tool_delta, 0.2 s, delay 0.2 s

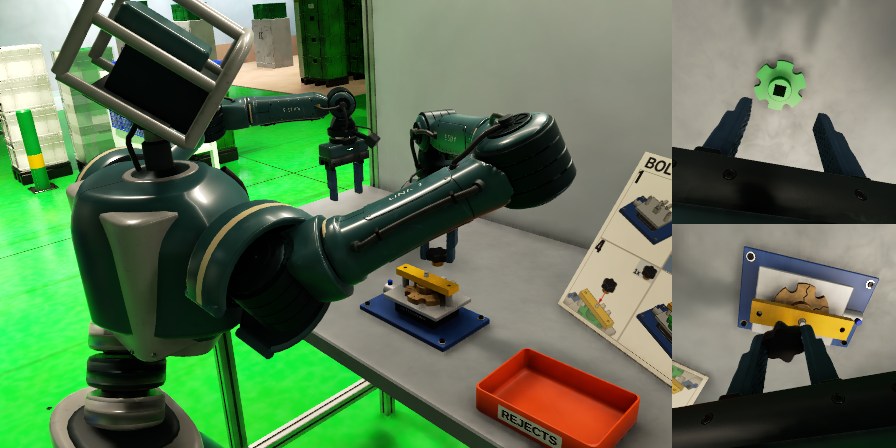R 144 423 898, 0 100 0, -91 0 42, 33. L -4 444 1308, 0 100 0, -80 0 -60, 62. Base. Camera 555, -2 37 93, 100 6 0

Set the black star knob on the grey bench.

R509442497501500524467 L500500500 B500500500
